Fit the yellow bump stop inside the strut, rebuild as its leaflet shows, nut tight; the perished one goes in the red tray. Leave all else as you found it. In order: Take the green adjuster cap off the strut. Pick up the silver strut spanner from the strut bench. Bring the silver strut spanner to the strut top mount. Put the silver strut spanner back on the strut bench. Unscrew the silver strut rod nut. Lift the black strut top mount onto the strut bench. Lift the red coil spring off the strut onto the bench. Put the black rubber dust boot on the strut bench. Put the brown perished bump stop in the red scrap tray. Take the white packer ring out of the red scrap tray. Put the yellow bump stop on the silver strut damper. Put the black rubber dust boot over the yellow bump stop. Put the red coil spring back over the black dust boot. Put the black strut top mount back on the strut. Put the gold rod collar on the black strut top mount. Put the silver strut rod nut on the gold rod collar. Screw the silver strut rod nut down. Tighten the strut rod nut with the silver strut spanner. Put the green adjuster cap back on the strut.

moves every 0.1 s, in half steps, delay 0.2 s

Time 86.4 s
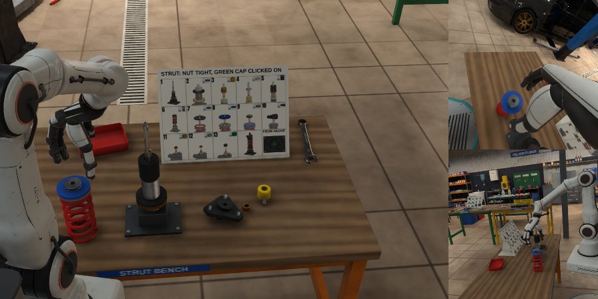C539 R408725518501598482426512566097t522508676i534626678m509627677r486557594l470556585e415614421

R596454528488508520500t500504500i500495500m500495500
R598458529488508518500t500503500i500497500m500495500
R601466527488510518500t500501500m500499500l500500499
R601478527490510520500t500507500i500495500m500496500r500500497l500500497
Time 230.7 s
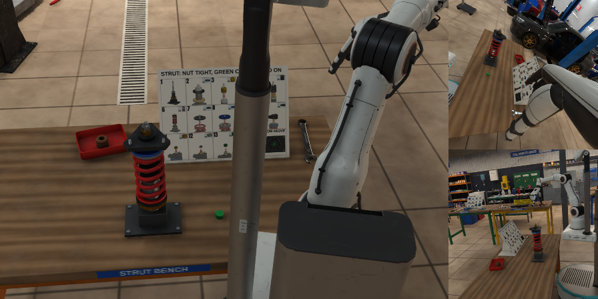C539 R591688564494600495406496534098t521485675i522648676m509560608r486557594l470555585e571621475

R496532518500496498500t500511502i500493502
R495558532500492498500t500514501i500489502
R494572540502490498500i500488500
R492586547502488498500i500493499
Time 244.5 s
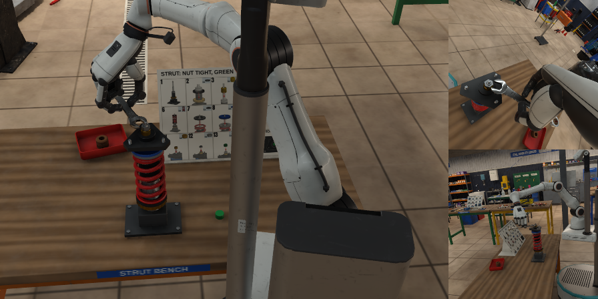C539 R435708551511599502416510447004t525547655i526582656m509562596r486559584l470557577e517633490

hold
R500496500502498500500
R498494500502496500500
R499494496500496500500
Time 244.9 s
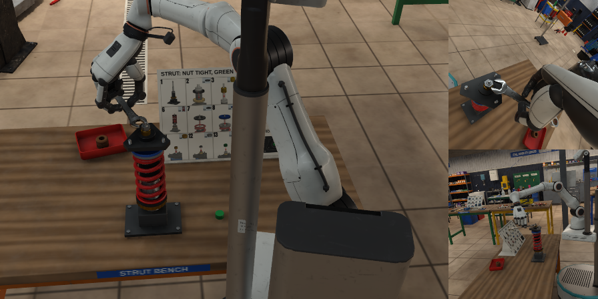C539 R435708551511599502416510447004t525547655i526582656m509562596r486559584l470557577e517633490

R506494491
R508496489
R511496488
R511498488
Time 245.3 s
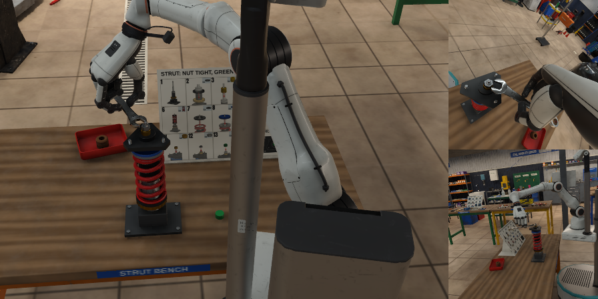C539 R435708550511599503417510446004t525547655i526582656m509562596r486559584l470557577e517634490

R510498490
R510498492
R510496490
R510496490t500505498i501495498m500500498r500501499
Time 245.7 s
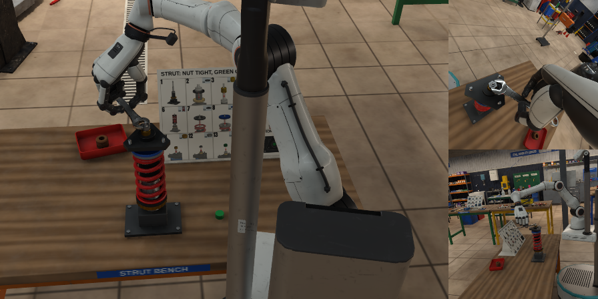C539 R437708548510599503417510446004t524547655i526582656m509562596r486559584l470557577e519632488

R510496492t500506498i501494498m500501497r500501498l500501498
hold
Rm500501497r500501497l500501497
Rt500505498i500496498m500500499r500501499l501500500
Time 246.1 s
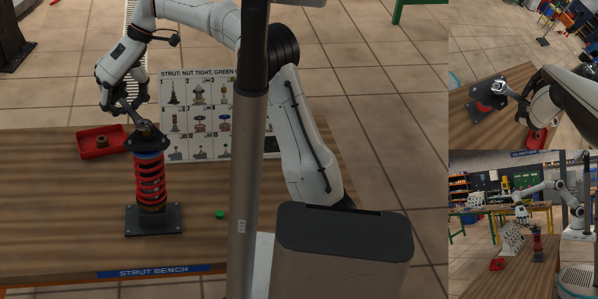C539 R438708547510599503417510446004t524547655i526582656m509563594r486559584l469558576e520630486

Rm500499501r500500501
R504496501500504502500
R507496504499508506500m500500502r500499502l501499502
R509496504499512506500
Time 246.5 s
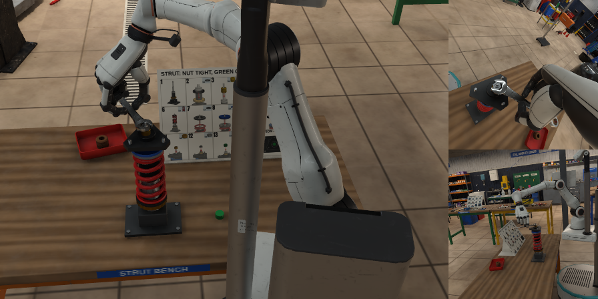C539 R439708547511599503417510446004t524547655i526582657m509563592r486560582l469558575e520630486

R511498504499514504500
R511496504500514502500i501495497
R513496507500516500500
R513496507502516500500
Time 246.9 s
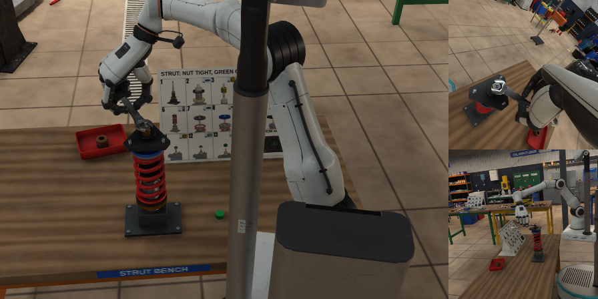C539 R440708548508600501412507453004t524547655i526582657m509563594r486559584l470557576e523628485

R513496507502514500500
R513496505502514500500
R513498505500514500500
R515496505500514500500
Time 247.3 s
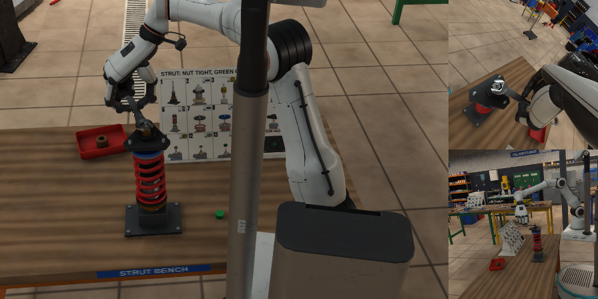C539 R442708549508600500407507463003t524548655i526582657m509563594r486559584l470557577e525626483

R515496505502514500500
R511496504502512500500
R510496502502510500500
R508496502500506500500
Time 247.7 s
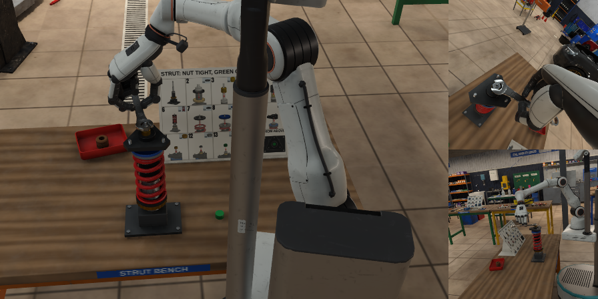C539 R444708550508600499404507473003t524548655i526583657m509563594r486559584l470557577e528625481

R507496504500504500500
R507498504502506500500
R510498502502506500500
R510496502500506500500
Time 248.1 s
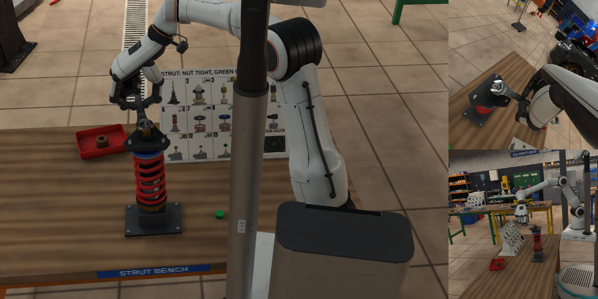C539 R445708550507600498403507478003t524548655i526583657m509563594r486559584l470557577e529624479

R510498502500506500500
R508498502502504500500
R508496502502504500500
R508496502500506500500
